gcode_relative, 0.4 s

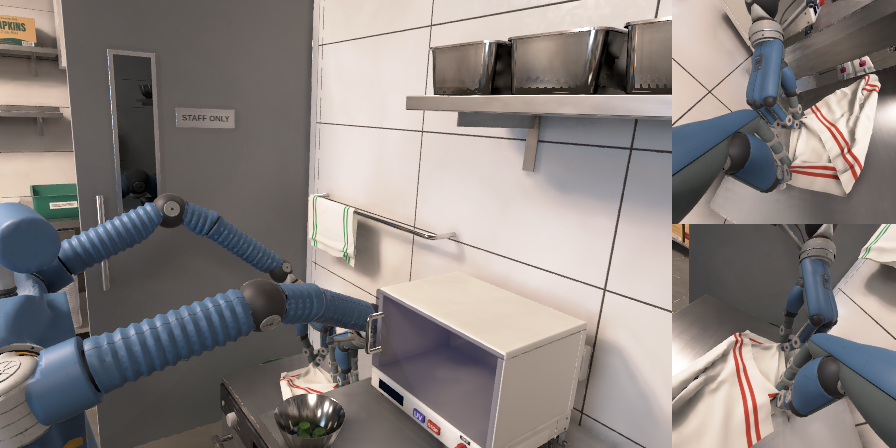R 853 -79 30, 0 -1 -100, 26 97 -1, 0, tips 27 68 198, 37 91 200, 7 83 200, -22 80 194. L 841 80 43, 0 0 -100, -57 82 0, 0, tips 28 -73 196, 37 -96 199, 7 -80 199, -22 -83 193. Camera 90 -1157 859, 54 81 -23, 84 -54 4

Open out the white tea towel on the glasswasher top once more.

T1 G91 G1 X0.4 Y-3.8 Z25.5
T2 G91 G1 X0.2 Y2.7 Z18.2
